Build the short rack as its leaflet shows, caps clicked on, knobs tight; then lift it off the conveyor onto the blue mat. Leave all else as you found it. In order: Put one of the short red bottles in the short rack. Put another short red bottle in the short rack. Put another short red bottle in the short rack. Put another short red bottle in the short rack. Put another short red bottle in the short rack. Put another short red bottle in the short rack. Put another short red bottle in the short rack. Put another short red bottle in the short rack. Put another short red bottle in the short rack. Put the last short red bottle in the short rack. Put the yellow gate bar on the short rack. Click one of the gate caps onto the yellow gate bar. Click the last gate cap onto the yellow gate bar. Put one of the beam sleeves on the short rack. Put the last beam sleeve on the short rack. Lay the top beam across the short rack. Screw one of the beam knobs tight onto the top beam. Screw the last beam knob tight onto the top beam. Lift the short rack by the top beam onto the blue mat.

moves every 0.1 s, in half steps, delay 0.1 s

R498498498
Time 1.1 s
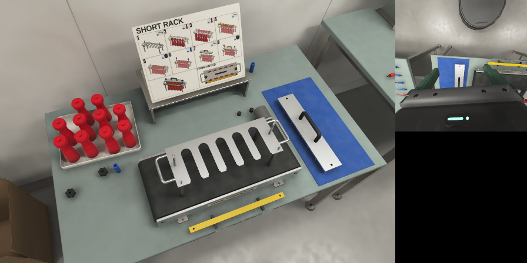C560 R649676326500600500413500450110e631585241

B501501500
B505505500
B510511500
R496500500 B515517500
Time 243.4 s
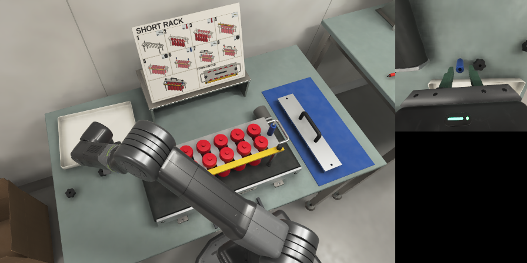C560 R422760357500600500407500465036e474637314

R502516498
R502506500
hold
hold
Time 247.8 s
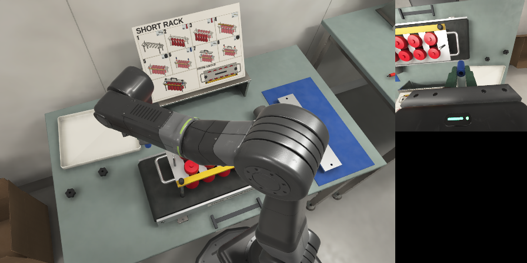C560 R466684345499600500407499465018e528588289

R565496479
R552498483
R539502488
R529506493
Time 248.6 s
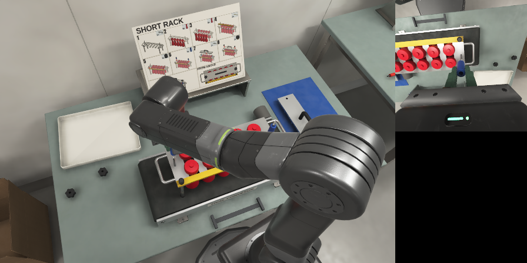C560 R483686341500600500407500464018e541584283

hold
hold
R500504502
R499508506
R500510504
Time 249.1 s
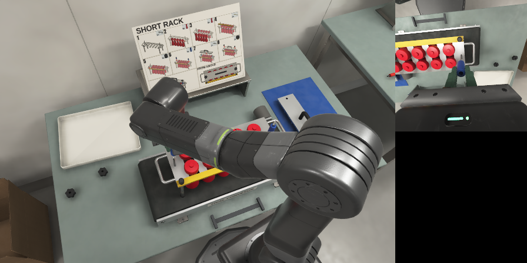C560 R483687341500600500407500464018e541584283

R500510502
R502510500
R502508500
R502504500
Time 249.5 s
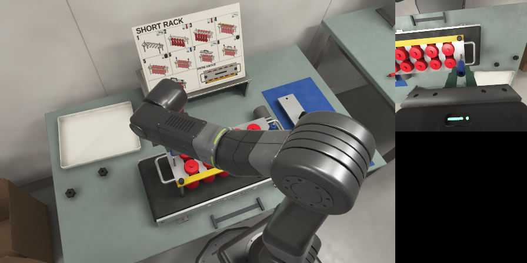C560 R483689342500600500407500465018e539584284

hold
R502500498
hold
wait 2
R502504500
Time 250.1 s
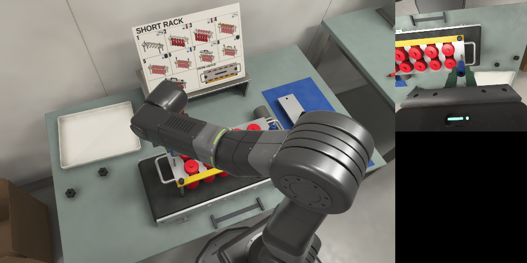C560 R483690342500600500407500465018e539584285

R502508500
R502510500
R502512498
R502512498
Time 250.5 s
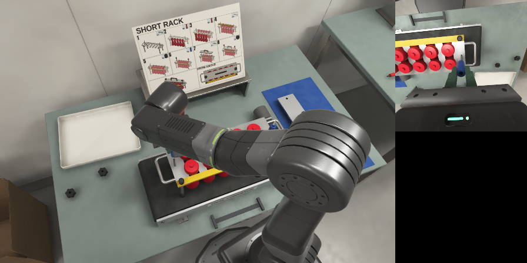C560 R483692342500600500407500464018e538585285

R502514500
R500516502
R500520502
R500524500
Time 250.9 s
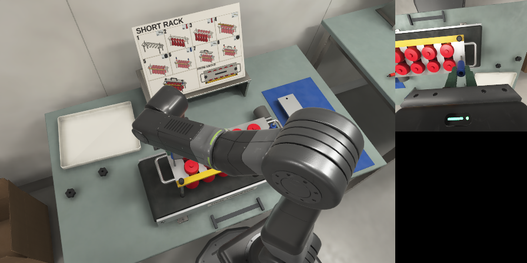C560 R483695342500600500407500465018e537585286

R502530498
R502542498
R502534500
R502526500
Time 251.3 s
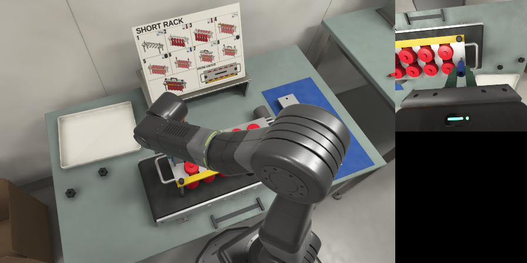C560 R483702342500600500407500465018e534586288

R500524500
R500524500
R500520498
R500516498
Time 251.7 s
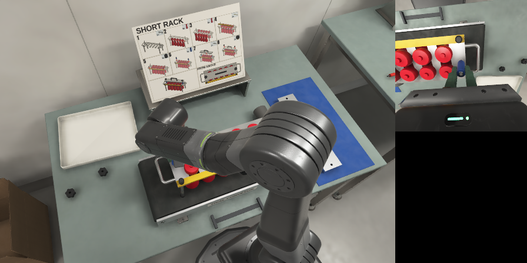C560 R483707342500600500407500465018e530587291

R502512498
R502510498
R502508498
hold
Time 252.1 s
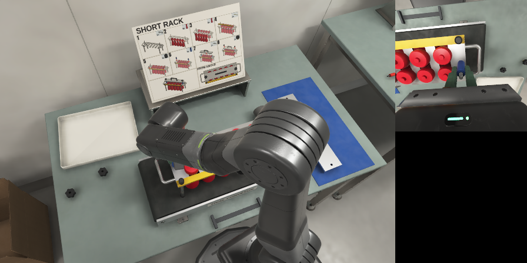C560 R483710342500600500407500465018e528588292

R502500500
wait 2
R502502500
R500506500
hold
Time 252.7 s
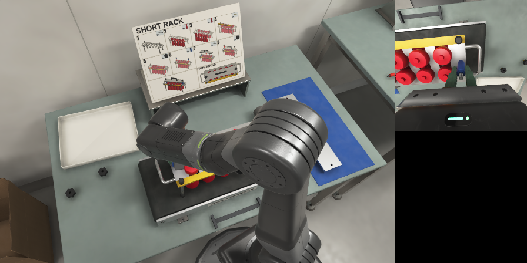C560 R483711342500600500407500465018e528588292

hold
hold
R502500500500500500518
hold
hold
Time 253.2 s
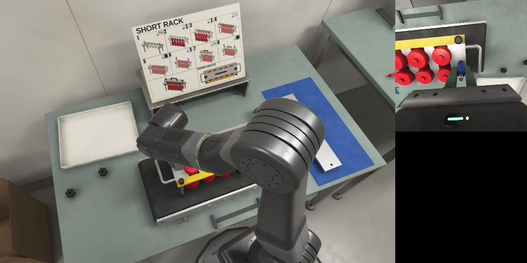C560 R483712342500600500407500465018e527588292

hold
R502498498
hold
hold
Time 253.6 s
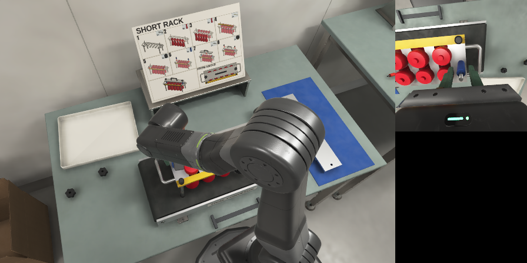C560 R483712342500600500407500465036e527588292

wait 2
R500486500500500500506
R500470500
R502454498
R502444498
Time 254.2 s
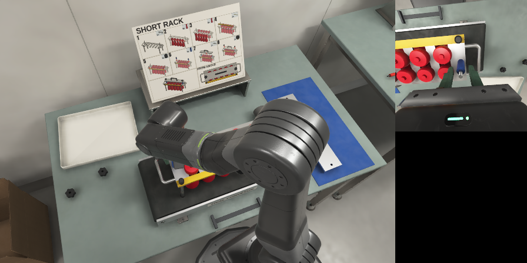C560 R483709342500600500407500465036e529588291

R502436500
R504434500
R517438506
R533446512
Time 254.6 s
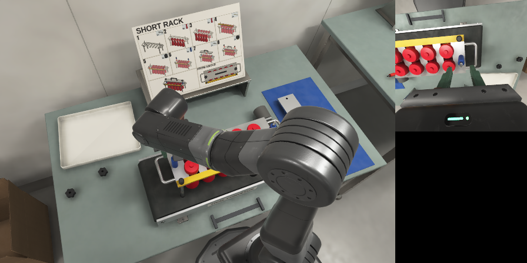C560 R483695342500600500407500465042e536585286

R552464520
R569484528
R587498535
R596502540
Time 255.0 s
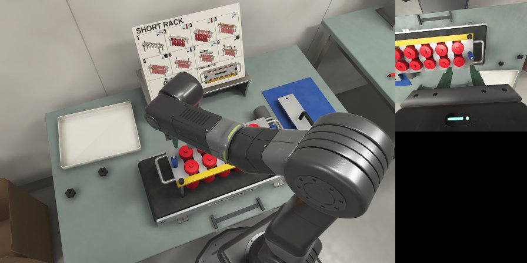C560 R494687346500600500407500464042e544583283

R598502543
R596504542
R598504541
R598502541
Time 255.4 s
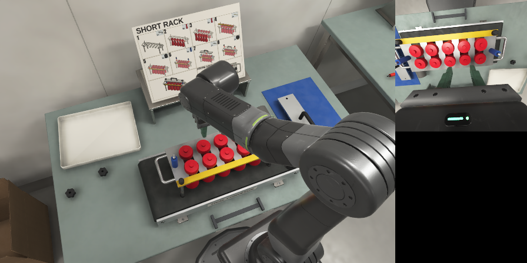C560 R514688356499600500407499465042e549583284

R598500543502498500500
R600500543
R600500539
R597500537
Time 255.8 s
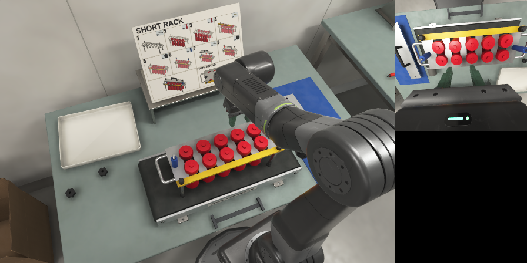C560 R536688365498600500407498464042e552583286

R598502539
R600504541
R600502541
R600498541
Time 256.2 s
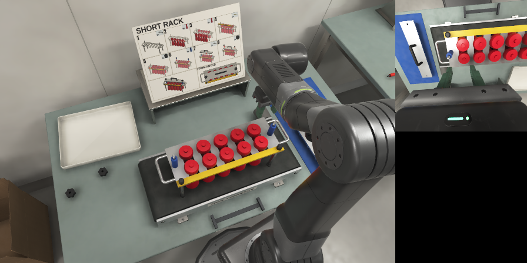C560 R557688374498600500407498464042e555584293

R600502543
R598506545500498498500
R598512545
R594518542
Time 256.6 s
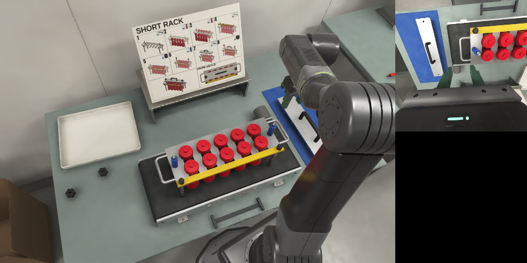C560 R579689383498600500407498463042e560587304

R583524535
R569528530
R558532524
R550538519
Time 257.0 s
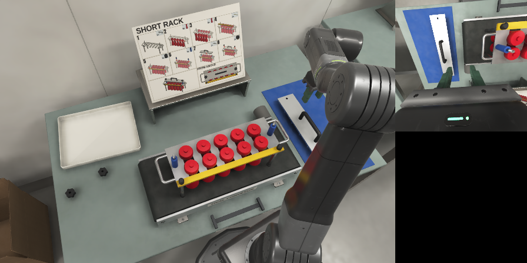C560 R597694392498600500407499463042e567592316

R544542517
R538546516
R533552514
R527558509
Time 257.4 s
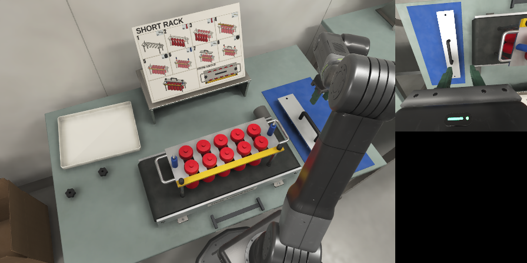C560 R608703397499600500407499463042e572597325

R523562509
R519562508
R515564508
R513564507
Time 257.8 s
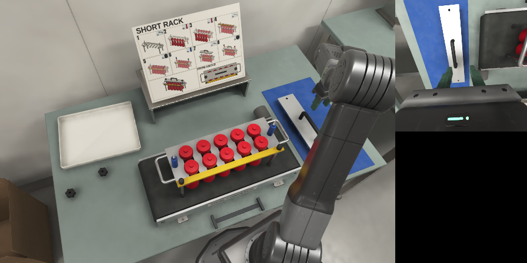C560 R613717399499600500407499463042e577604334

R513564505
R514562501
R514560500
R516560500
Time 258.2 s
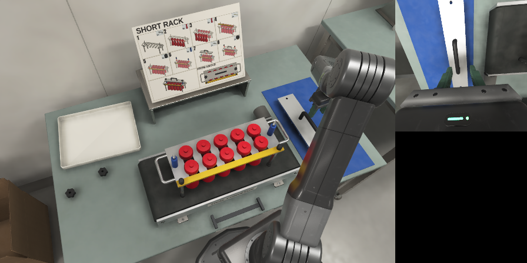C560 R616732401499600500407499463042e581611342

R514554501
R512544501
R508530501
R504518502
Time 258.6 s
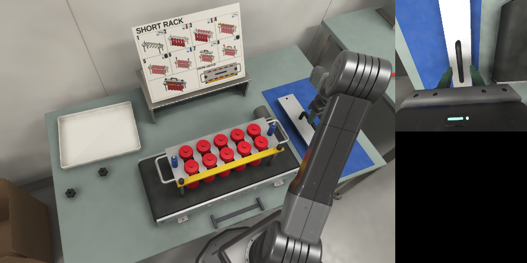C560 R620744401499600500407499463042e584618348

hold
hold
hold
hold
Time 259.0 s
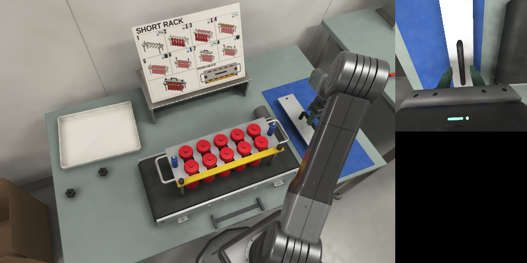C560 R620746402499600500407499463042e585620349

hold
R496498496
hold
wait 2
R500508500
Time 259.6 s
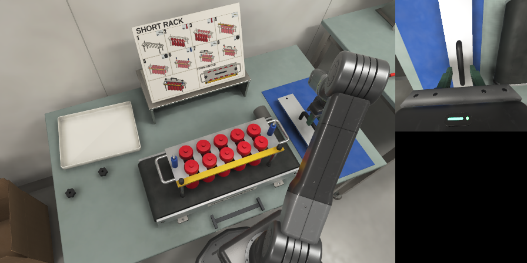C560 R620746402499600500407499463042e585620349

R500520500
R500530500500500498500
R500534500
R498532500
